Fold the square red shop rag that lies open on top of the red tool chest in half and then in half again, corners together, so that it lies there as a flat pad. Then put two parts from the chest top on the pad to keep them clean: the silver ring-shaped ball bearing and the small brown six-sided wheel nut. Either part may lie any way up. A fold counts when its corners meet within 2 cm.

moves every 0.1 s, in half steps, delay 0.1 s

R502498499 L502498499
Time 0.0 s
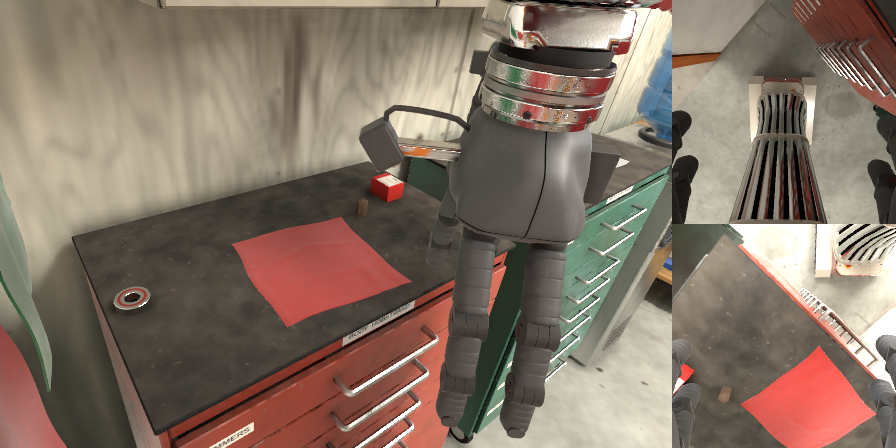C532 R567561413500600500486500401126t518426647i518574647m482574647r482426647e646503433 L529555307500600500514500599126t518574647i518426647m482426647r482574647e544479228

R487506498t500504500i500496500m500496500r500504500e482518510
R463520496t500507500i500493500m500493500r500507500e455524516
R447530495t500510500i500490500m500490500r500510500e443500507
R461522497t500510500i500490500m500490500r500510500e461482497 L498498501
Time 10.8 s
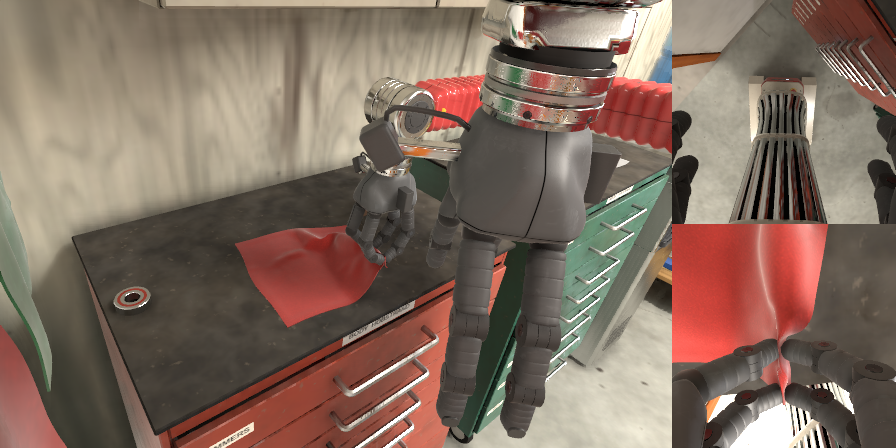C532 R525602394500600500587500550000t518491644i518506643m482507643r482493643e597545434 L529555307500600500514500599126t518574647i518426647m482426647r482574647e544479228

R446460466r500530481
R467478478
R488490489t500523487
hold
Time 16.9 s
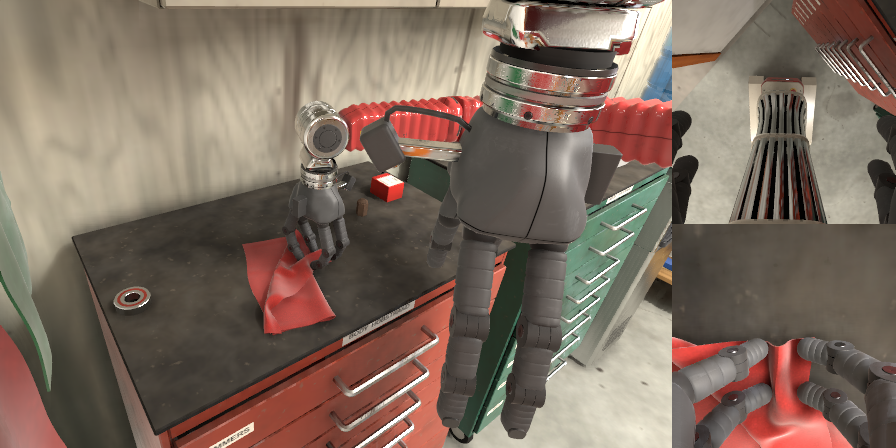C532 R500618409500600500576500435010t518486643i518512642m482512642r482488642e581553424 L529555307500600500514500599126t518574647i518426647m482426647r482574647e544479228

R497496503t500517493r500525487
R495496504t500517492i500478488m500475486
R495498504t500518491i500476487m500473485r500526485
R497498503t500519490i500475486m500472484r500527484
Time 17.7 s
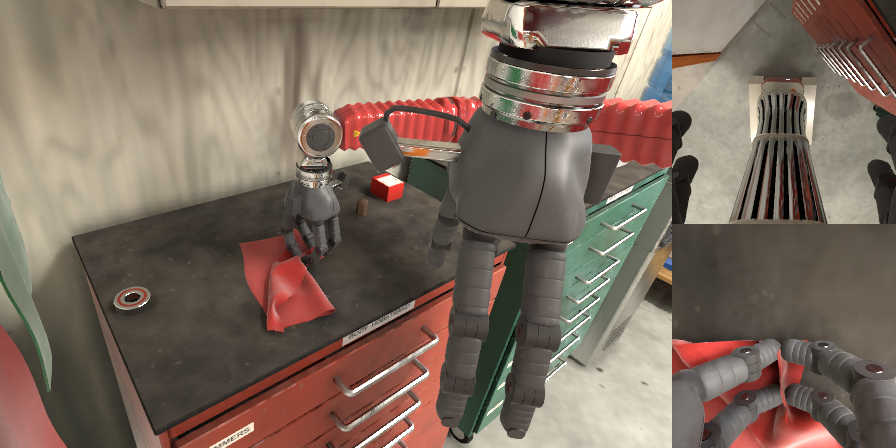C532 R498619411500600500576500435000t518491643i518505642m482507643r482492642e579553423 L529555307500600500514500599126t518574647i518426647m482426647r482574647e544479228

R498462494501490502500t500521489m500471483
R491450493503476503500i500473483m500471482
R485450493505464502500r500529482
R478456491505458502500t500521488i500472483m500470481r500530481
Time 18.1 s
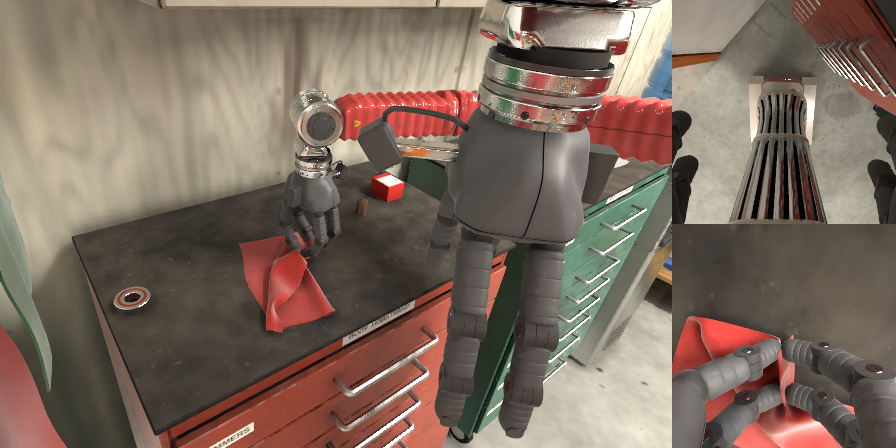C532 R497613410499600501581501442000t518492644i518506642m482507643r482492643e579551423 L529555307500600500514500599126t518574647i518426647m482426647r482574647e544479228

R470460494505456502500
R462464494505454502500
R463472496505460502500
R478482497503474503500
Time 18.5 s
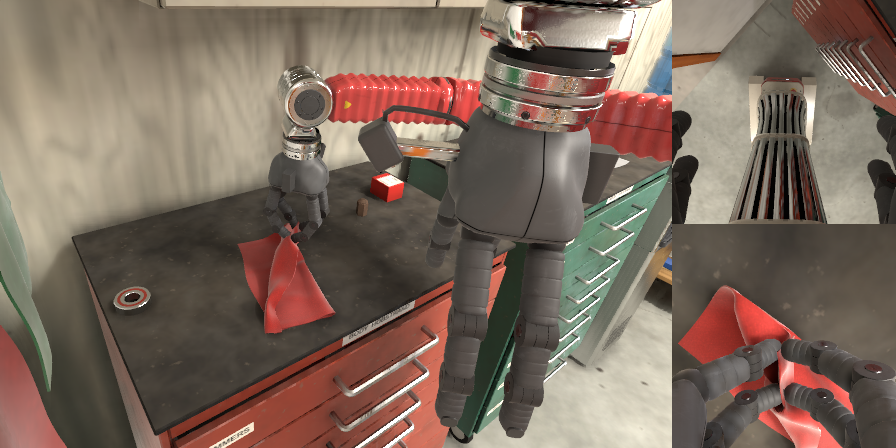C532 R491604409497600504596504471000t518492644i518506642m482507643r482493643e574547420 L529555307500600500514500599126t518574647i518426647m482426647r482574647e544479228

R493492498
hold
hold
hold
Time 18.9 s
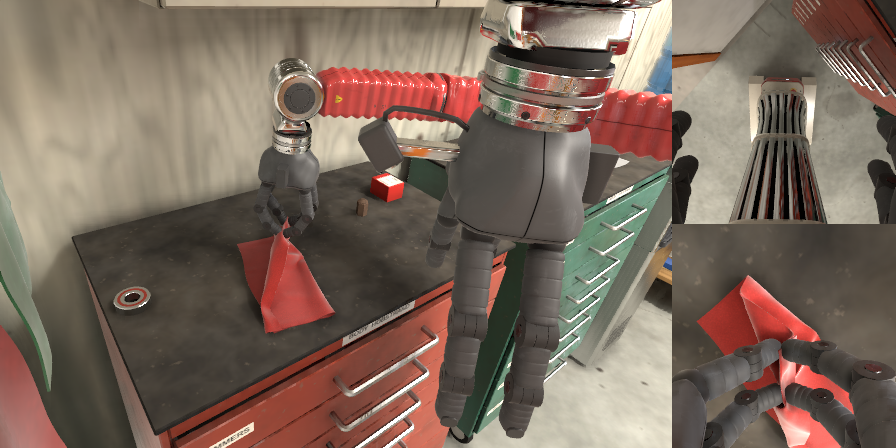C532 R487603408495600505598506482000t518492644i518506643m482507643r482493643e572546418 L529555307500600500514500599126t518574647i518426647m482426647r482574647e544479228

hold
hold
hold
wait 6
R477494500503480503500
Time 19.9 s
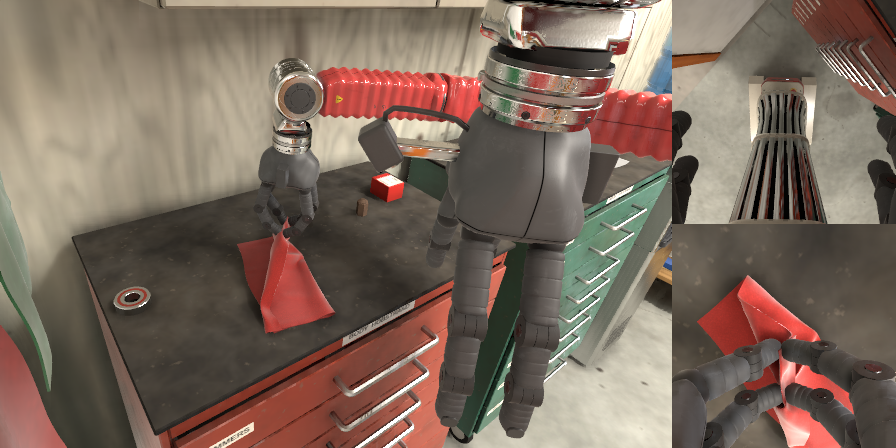C532 R487603408495600505598506482000t518492644i518506643m482507643r482493643e572546418 L529555307500600500514500599126t518574647i518426647m482426647r482574647e544479228

R451490500506460504500
R441494500506450506500
R443504501506450506500
R448514503506452504500t500522488m500470481
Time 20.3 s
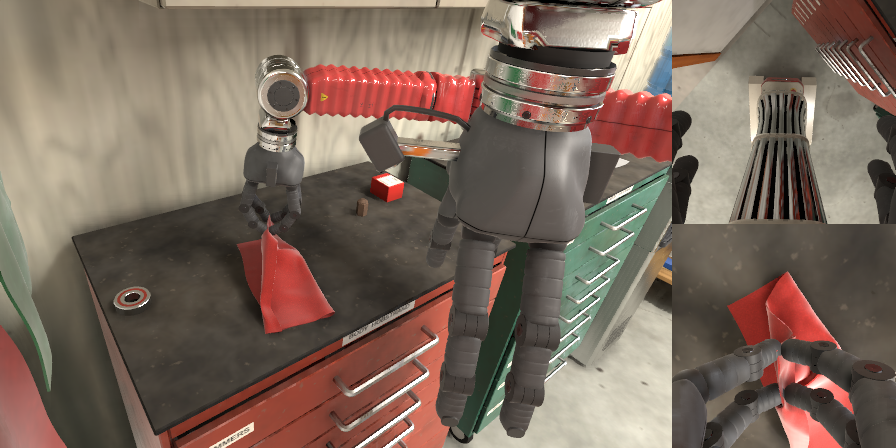C532 R479602408491599506600509505000t518492644i518506643m482507643r482493643e566545413 L529555307500600500514500599126t518574647i518426647m482426647r482574647e544479228

R453520506506452504500
R460530506506452506500
R466538506506454506500i500471481r500531481
R475544509506472504500t500522487m500469481
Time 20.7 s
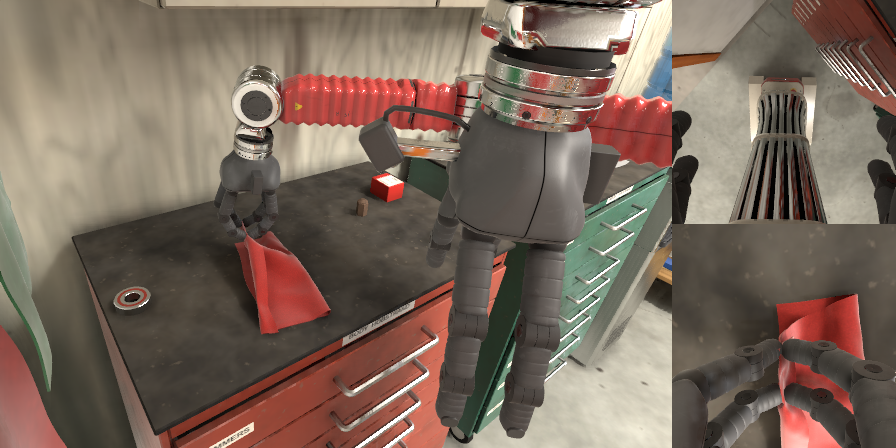C532 R468607409486599506591511539000t518492644i518506643m482507643r482493643e559546404 L529555307500600500514500599126t518574647i518426647m482426647r482574647e544479228

R482542509t500521487i500471481m500470481
R491528505501498502500t500513492i500480489m500479488r500521488
Rt500497499i500501499m500500498r500500498
Rt500485502i500516503m500515502r500485502
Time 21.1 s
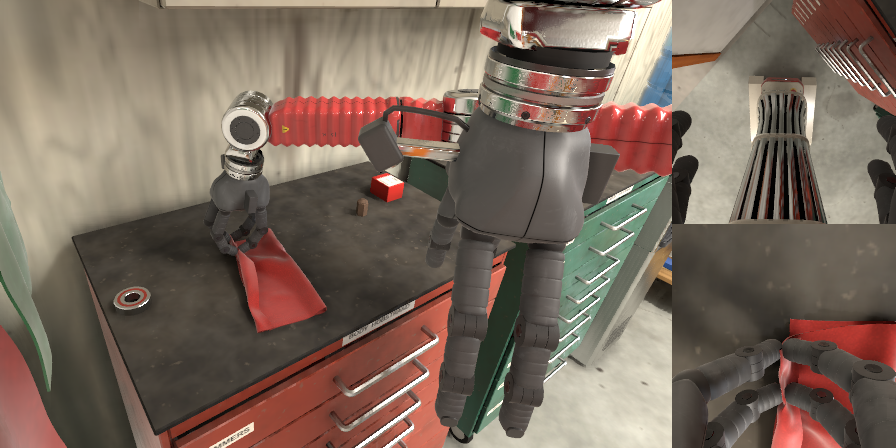C532 R464615411484599506585511551000t518492644i518506643m482507644r482493644e555549397 L529555307500600500514500599126t518574647i518426647m482426647r482574647e544479228

Rt501484503i500519504m500518503r500482503
Rt501486503i500518504m500518504r500482504
Rt500495501i500508502m500508502r500492502
Ri500502500r500499500
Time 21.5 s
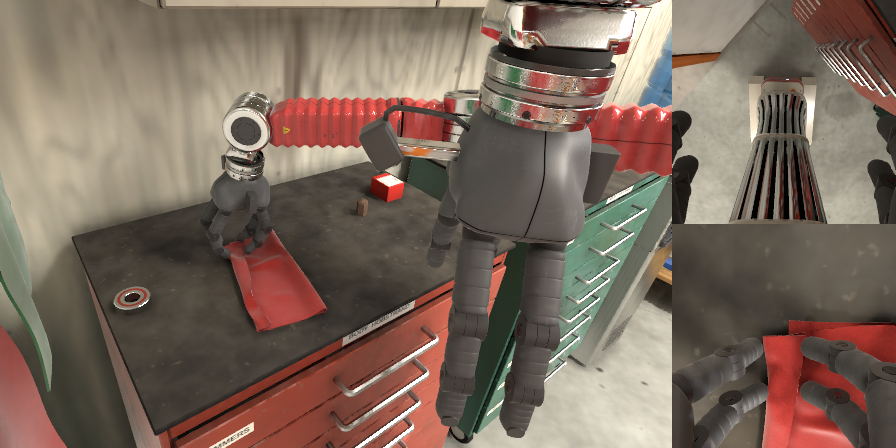C532 R464615411483598506585512551030t519476647i518522647m482522646r482477646e555549397 L529555307500600500514500599126t518574647i518426647m482426647r482574647e544479228

R502494499m500499500
R502482499t500501500
R502468499
R502450499
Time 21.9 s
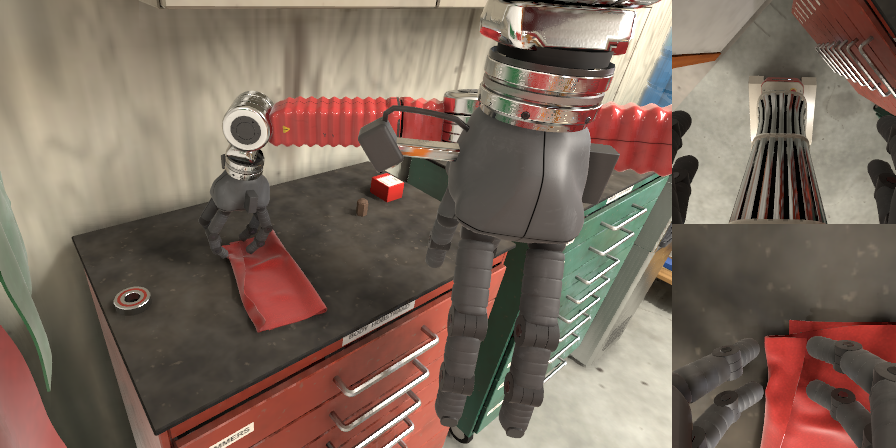C532 R464614411483598506585511551033t518475647i518524647m482524647r482476646e555549398 L529555307500600500514500599126t518574647i518426647m482426647r482574647e544479228

R506440498499496498500t500499500i500501500m500501500r500499500
R512448492501476497500t500496500i500504500m500504500r500496500
R518462485502454495500
R525478481504438492500
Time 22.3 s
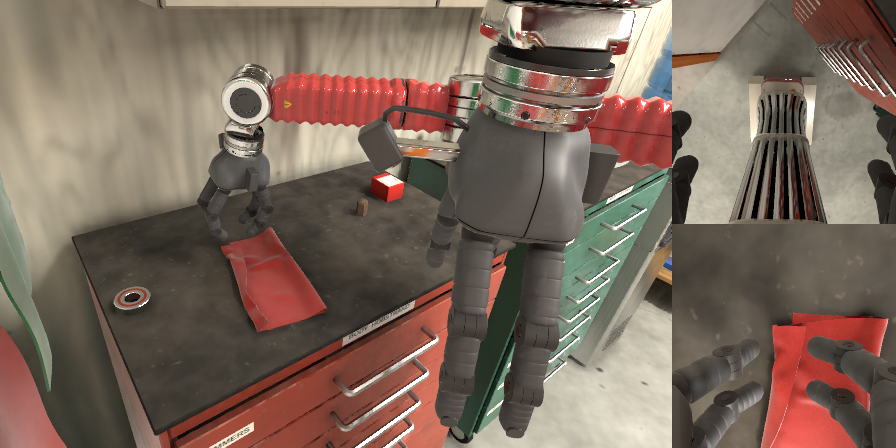C532 R465604410484599505582511557035t518475647i518525647m482525647r482475646e556544401 L529555307500600500514500599126t518574647i518426647m482426647r482574647e544479228

R527486476504432492500
R529488475503428490500
R529488475503426490500
R529488475504428492500
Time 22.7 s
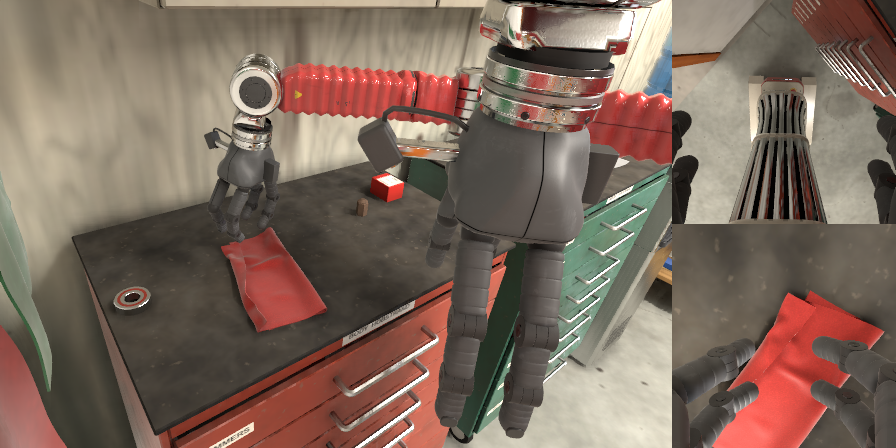C532 R470601405488599501546505589040t518472647i518528647m482528647r482472646e560543405 L529555307500600500514500599126t518574647i518426647m482426647r482574647e544479228

R529488473504426492500
R529488473503426490500
R529488475503426490500
R529490475503426490500
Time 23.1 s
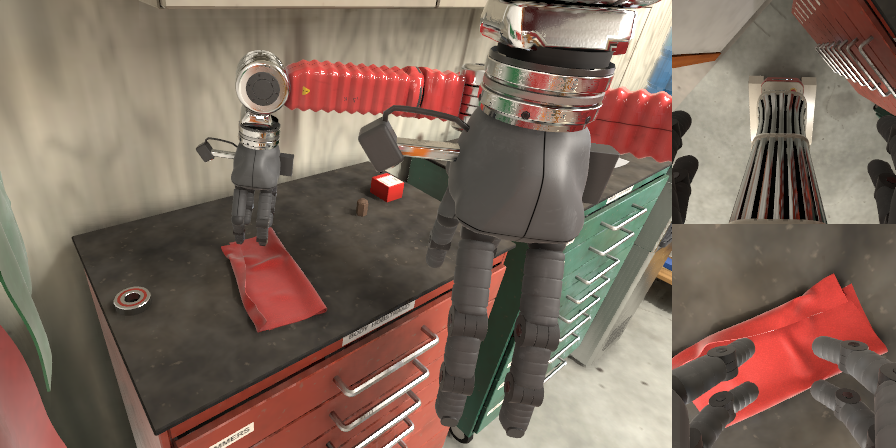C532 R476599400494600499494501600040t518472647i518528647m482528647r482472646e561542408 L529555307500600500514500599126t518574647i518426647m482426647r482574647e544479228

R527490476504430492500
R517492483502456495500
hold
hold
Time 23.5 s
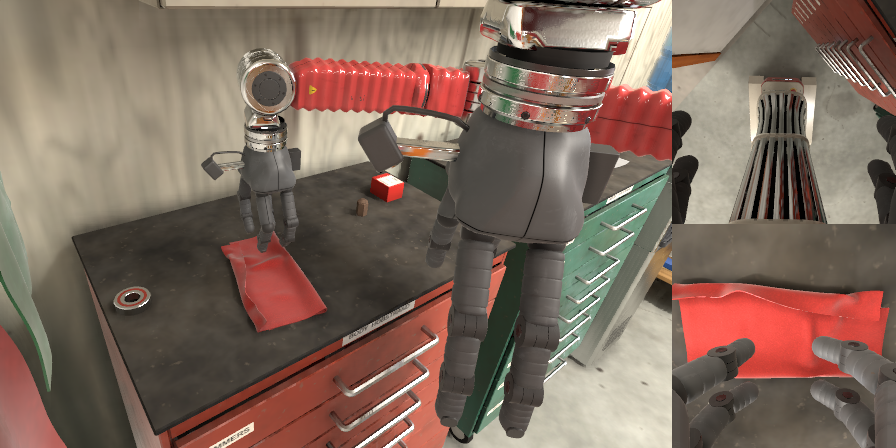C532 R481598395499600500450499587040t518472647i518528647m482528647r482472646e562542409 L529555307500600500514500599126t518574647i518426647m482426647r482574647e544479228

hold
R506524506500502500500
R511552513500506500500
R512568517500508500500
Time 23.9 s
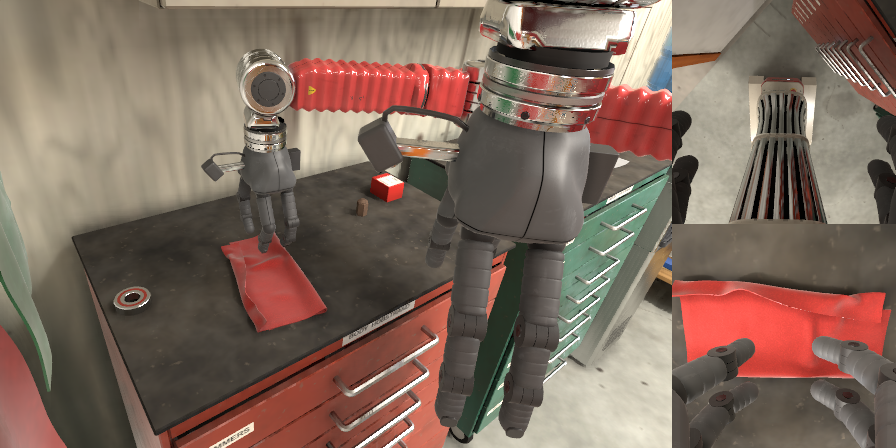C532 R481600396500600500450500587040t518472647i518528647m482528647r482472646e563542409 L529555307500600500514500599126t518574647i518426647m482426647r482574647e544479228

R510562518500506500500
R508548512500504500500
R506534506
R503522501
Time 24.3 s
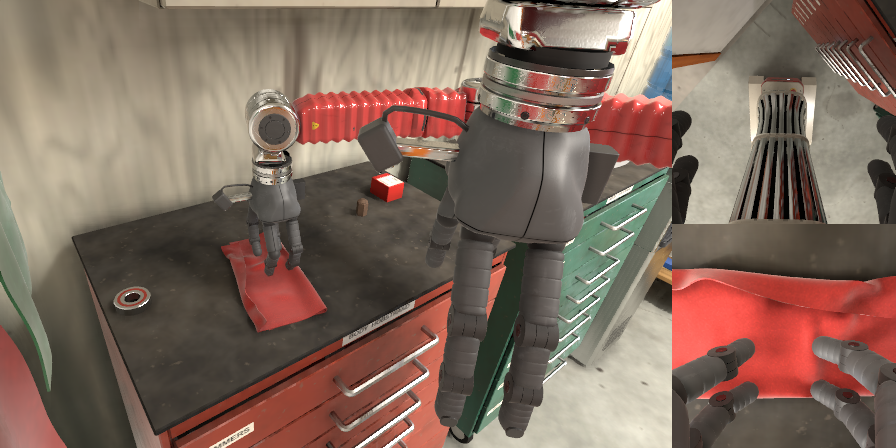C532 R483613399501600500454500589040t518472647i518528647m482528647r482472646e564548410 L529555307500600500514500599126t518574647i518426647m482426647r482574647e544479228

R503518501
R502516499
R502514499
R502512499
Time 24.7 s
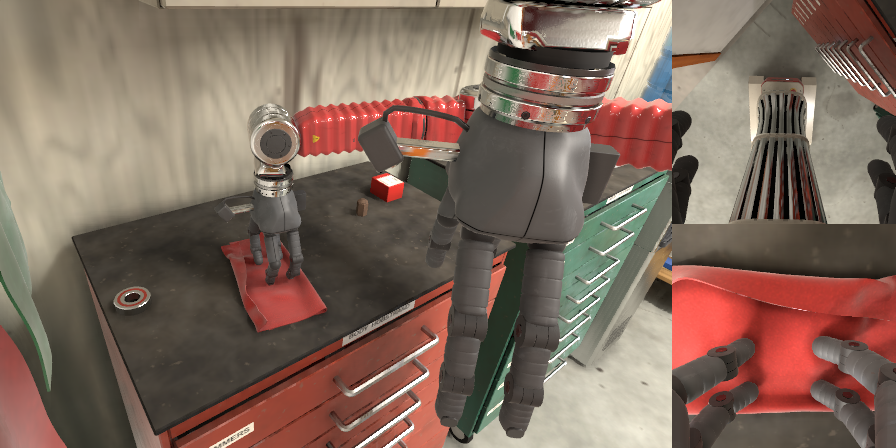C532 R483618399500600500454500589040t518472647i518528646m482528647r482472646e565550410 L529555307500600500514500599126t518574647i518426647m482426647r482574647e544479228

Rt500502500i500498500m500498500r500501500
Rt500501500i500499500
Rt500509498i500487497m500487497r500513497
Rt500518494i500476492m500476492r500524492
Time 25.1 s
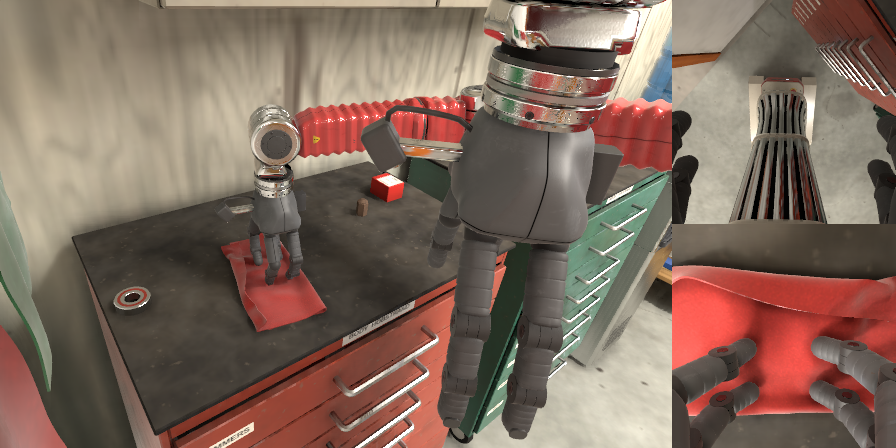C532 R483618399500600500454500589038t518473647i518527646m482527646r482473646e564550410 L529555307500600500514500599126t518574647i518426647m482426647r482574647e544479228

Rt500525490i500466485m500466485r500534485
Rt500522491i500470486m500470486r500530486
Rt500511497i500485495m500484494r500516494
Rt500508499i500489497m500487496r500513496
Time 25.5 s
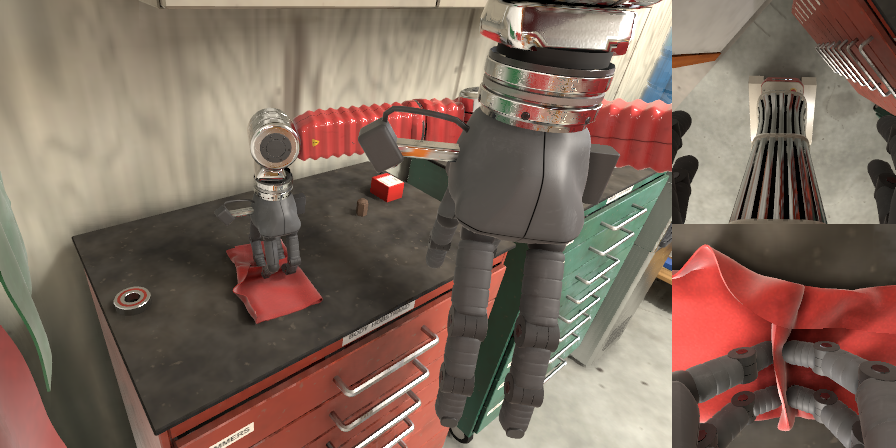C532 R483619399500600500454500589000t518491641i518506640m482508641r482492640e564551410 L529555307500600500514500599126t518574647i518426647m482426647r482574647e544479228

Rr500513496
Rt500511496i500485493m500483492r500517493
Rt500514493i500480490m500478489r500521489
Rt500517492i500477488m500475486r500525487
Rt500519490i500474485m500472484r500527484
Rt500520490m500471483r500528484
Rt500520489i500473484r500529483
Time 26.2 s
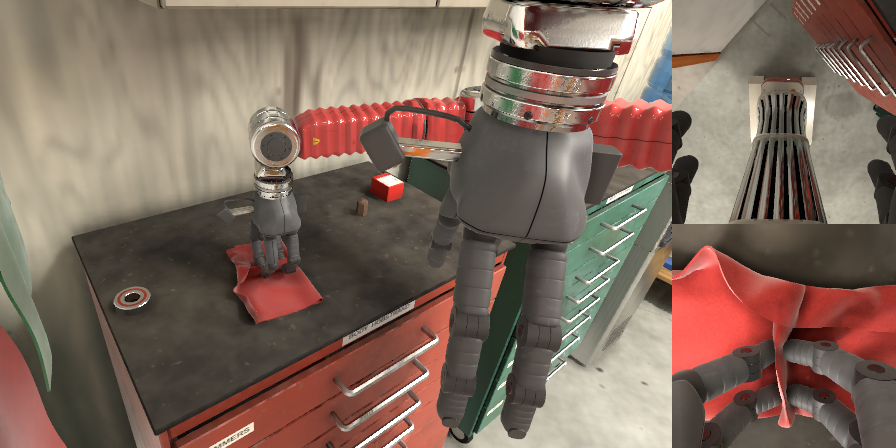C532 R483618399500600500454500589000t518492643i518507642m482508643r482492643e565551410 L529555307500600500514500599126t518574647i518426647m482426647r482574647e544479228

hold
Rt500520489
R502504499i500472483m500470482
R502494499
R503480501
R503466501t500521488r500530482
R502454499i500472483m500470481
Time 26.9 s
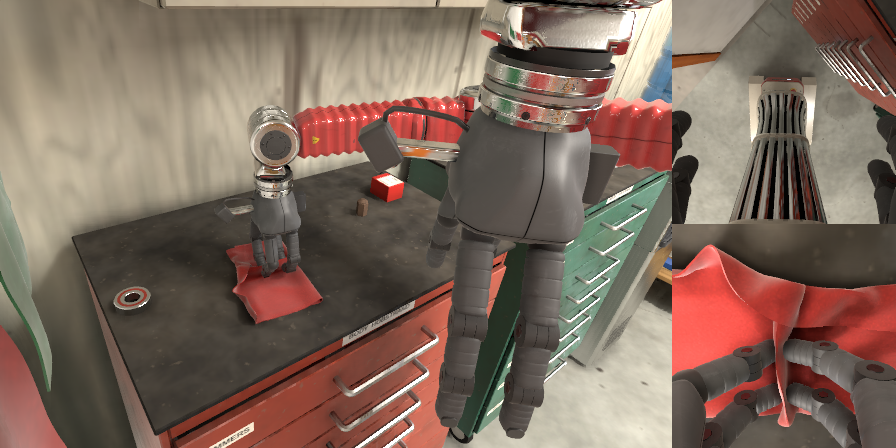C532 R483617399500600500454500589000t518491644i518507642m482508643r482492643e565550410 L529555307500600500514500599126t518574647i518426647m482426647r482574647e544479228

R501450497
R502454499
R502468499
Rr500530481
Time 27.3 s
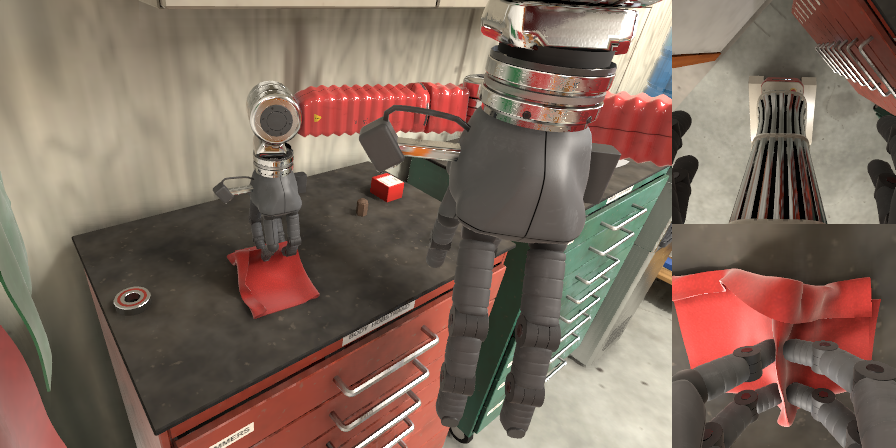C532 R483608399500600500454500589000t518491644i518507642m482508644r482492643e565546411 L529555307500600500514500599126t518574647i518426647m482426647r482574647e544479228

hold
hold
hold
R493466517510500505500
R483434536521500512500
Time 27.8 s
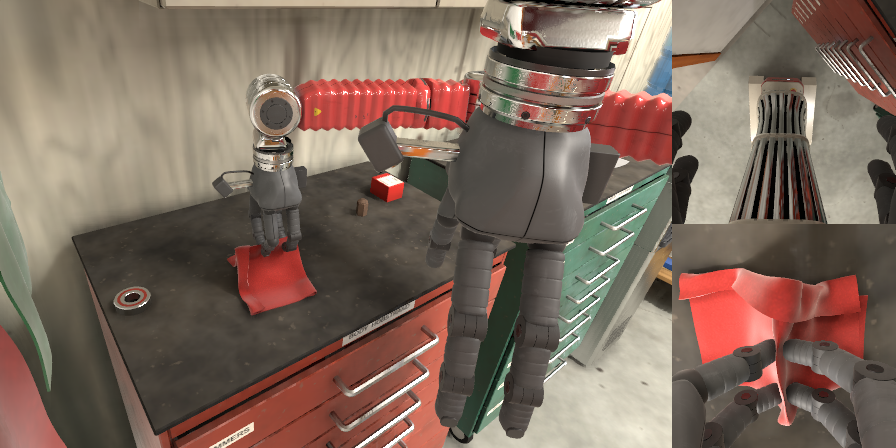C532 R483607399500600501454500589000t518491644i518507642m482508644r482492643e565546411 L529555307500600500514500599126t518574647i518426647m482426647r482574647e544479228

R477420548529500515500
R477434550529500515500
R478448546524500513500
R481464536518500509500
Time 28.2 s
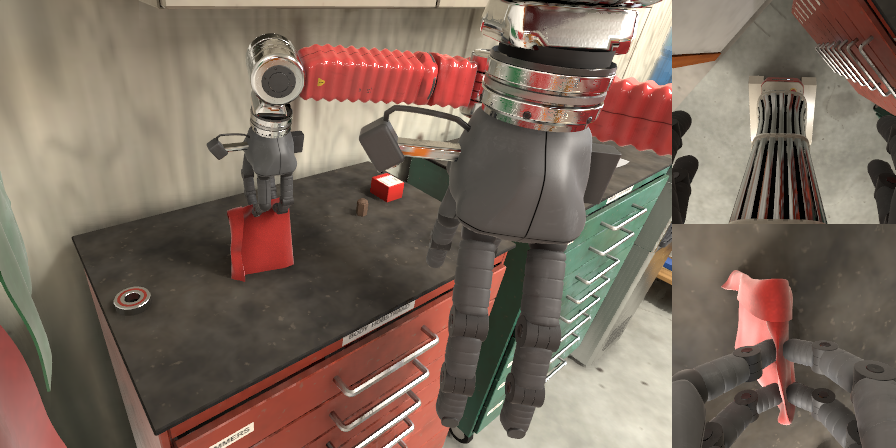C532 R478592410490597520455478587000t518492644i518507643m482508644r482492643e565539412 L529555307500600500514500599126t518574647i518426647m482426647r482574647e544479228

R491480518513500506500
R501492502510500505500
R513506483508500506500
R520516466508500506500
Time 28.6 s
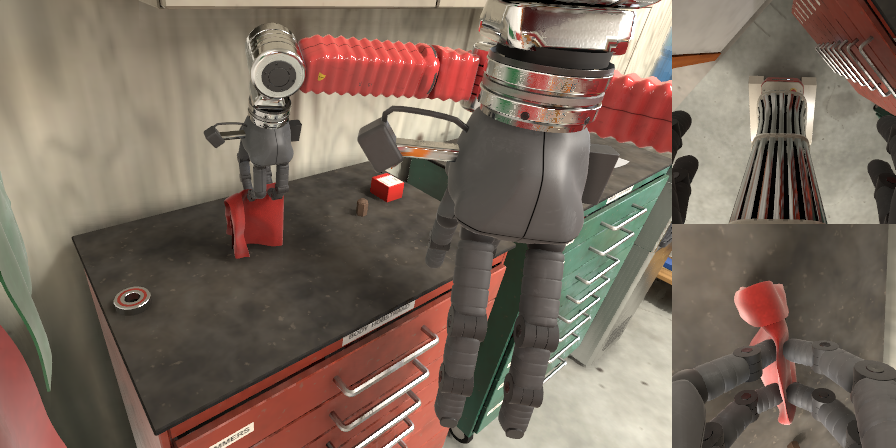C532 R476589413486595528456468584000t518492644i518507643m482508644r482492643e565536412 L529555307500600500514500599126t518574647i518426647m482426647r482574647e544479228

R525524455508500506500
R524526453508500504500
R527530450510500503500i500471482m500469480
R529530450510500503500
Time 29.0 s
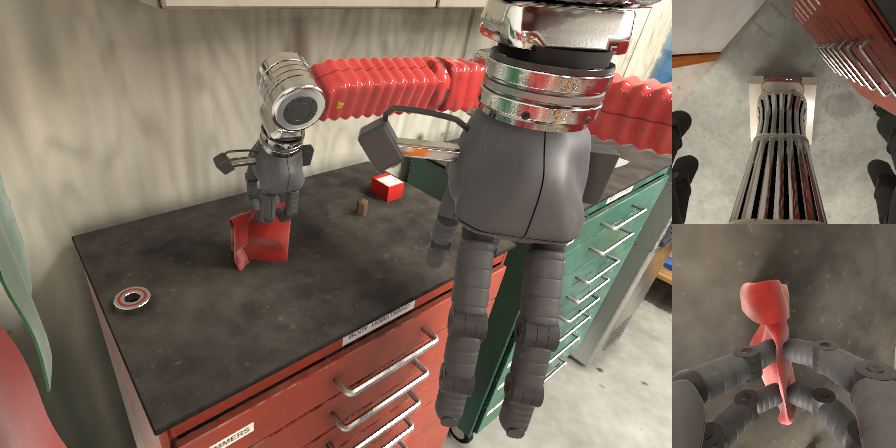C532 R481595404482592534458462582000t518492644i518507643m482508644r482493643e567539415 L529555307500600500514500599126t518574647i518426647m482426647r482574647e544479228

R530532447508500506500
R529532445508500506500e496512495
R528528448510500505500e493508492
R528526446510500505500
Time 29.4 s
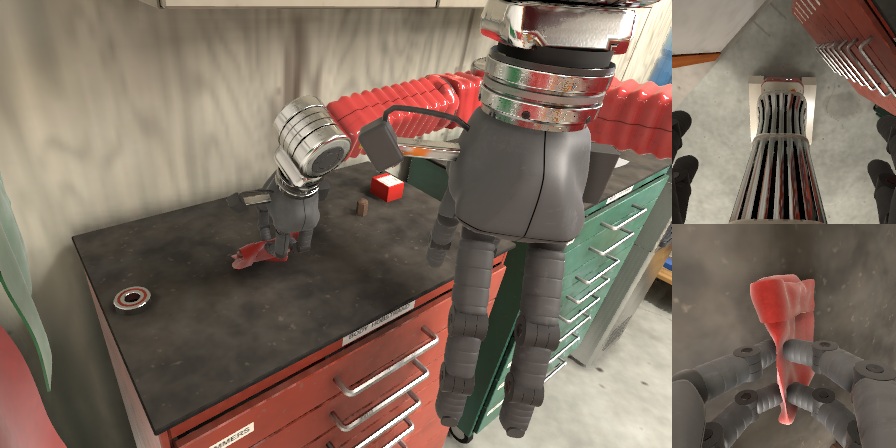C532 R486602393479589540459454579000t518492644i518507643m482509644r482493643e568542415 L529555307500600500514500599126t518574647i518426647m482426647r482574647e544479228

R528526448508500504500
R527528450
R526530453
R526530453
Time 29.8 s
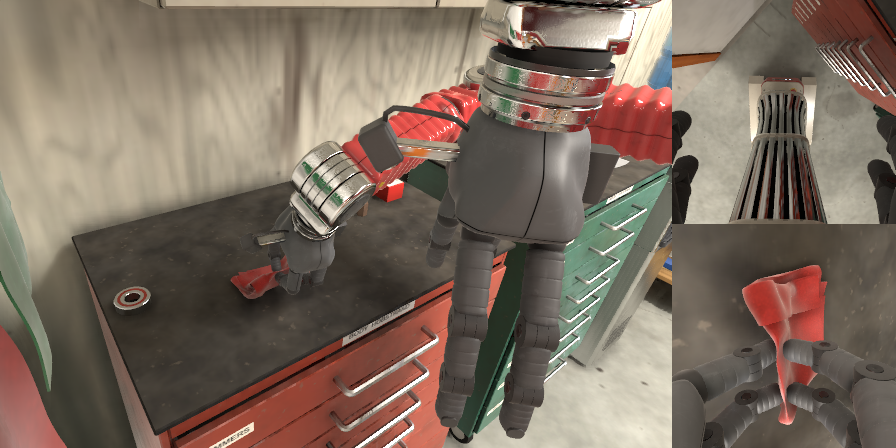C532 R492608383477587544460450577000t518492644i518507643m482509644r482493643e565545412 L529555307500600500514500599126t518574647i518426647m482426647r482574647e544479228

R523524458
R523520462
R518512468
R516506473i500472483m500469481r500529482
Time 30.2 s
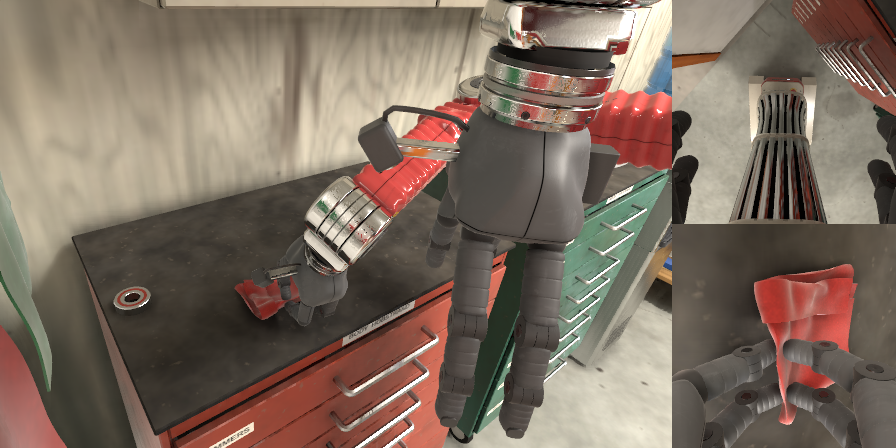C532 R496614374477587544460450577000t518492644i518507643m482509644r482493643e563548409 L529555307500600500514500599126t518574647i518426647m482426647r482574647e544479228

Rt500513493i500481490m500478488r500520489
R504498494t500498500i500500499m500498498r500501499
Rt500487502i500514503m500512502r500486503
Rt500485503i500517504m500515502r500483503
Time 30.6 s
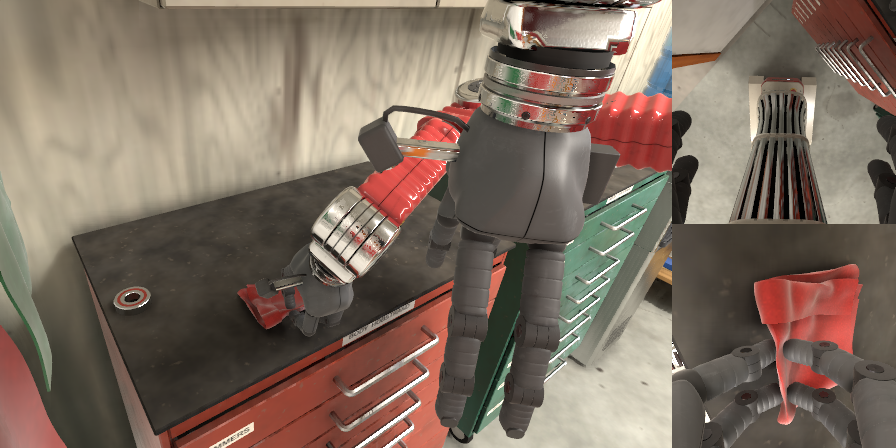C532 R498614372477587544460450577001t518490644i518507643m482509644r482492643e563549408 L529555307500600500514500599126t518574647i518426647m482426647r482574647e544479228

Rt500487503i500517504m500516503r500483504
Rt500495502i500508502m500508502r500492502
Rt500499500i500502500m500502500r500498500
R502494499t500501500m500499500r500501500
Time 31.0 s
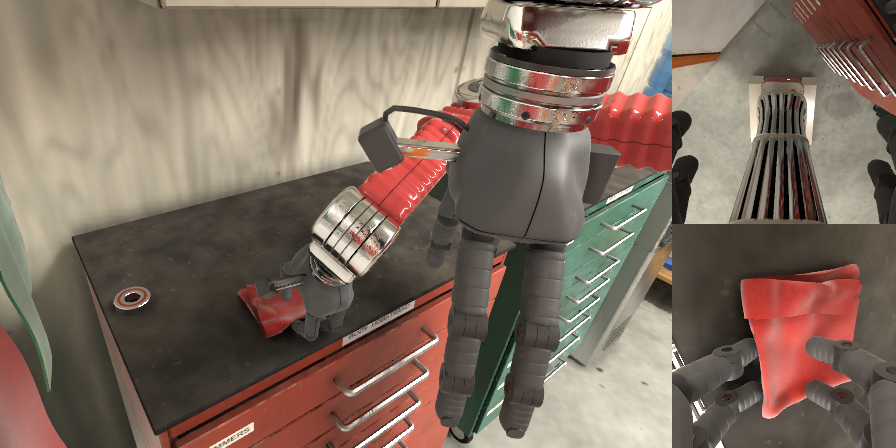C532 R498614371477587544460450577032t518476647i518524647m482524647r482476647e563549408 L529555307500600500514500599126t518574647i518426647m482426647r482574647e544479228

R506484492
R508472487r500501500
R507454489
R501440497498502501500t500498500i500501500m500501500r500499500
